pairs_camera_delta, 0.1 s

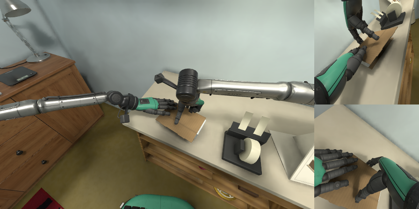R 113 41 490, -8 76 65, 61 -48 63, 96, tips 16 -12 123, 23 106 124, 7 106 125, -10 40 66, -22 40 59. L -1 66 545, 30 65 70, -91 42 0, 32, tips 56 -104 74, 26 -144 96, 4 -157 98, -18 -148 93, -40 -120 88. Base. Camera 455, -1 -67 -74

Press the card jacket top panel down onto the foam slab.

R: position x=+0 y=+0 z=+1 rotation rx=+0.0 ry=-0.1 rz=+0.0 grip=-1 thumb thumb_x=-1 thumb_y=+0 thumb_z=+0 index index_x=+0 index_y=-1 index_z=+0 middle middle_x=+0 middle_y=+0 middle_z=+0 ring ring_x=+0 ring_y=+0 ring_z=-1 little little_x=+0 little_y=+0 little_z=-1 | L: position x=-2 y=+6 z=+4 rotation rx=-1.3 ry=-1.2 rz=+1.4 grip=-15 thumb thumb_x=+0 thumb_y=+0 thumb_z=+0 index index_x=+1 index_y=+3 index_z=+3 middle middle_x=+0 middle_y=+9 middle_z=+10 ring ring_x=+0 ring_y=+7 ring_z=+8 little little_x=-1 little_y=-2 little_z=-3 | base forward=+0 left=+0 turn_left=+0.0
